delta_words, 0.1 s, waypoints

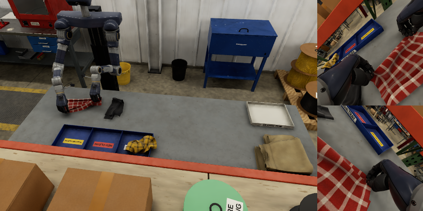R -739 1167 1151, 1 100 -2, 29 -2 -96, 0, tips 15 44 122, 21 57 125, 4 56 124, -13 52 122, -28 55 109. L -520 1116 1215, 0 100 -1, 10 1 100, 0, tips 17 -46 121, 21 -58 126, 4 -54 124, -12 -50 121, -28 -52 109. Base. Camera 1183, -1 70 71, 100 2 0

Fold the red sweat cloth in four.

R left 1 up 10 away 4 cw 2t501509496i500492498m500498499r500501500l500500500 L right 0t505468480i498525489m500510495r500499500l500500500 B500500500
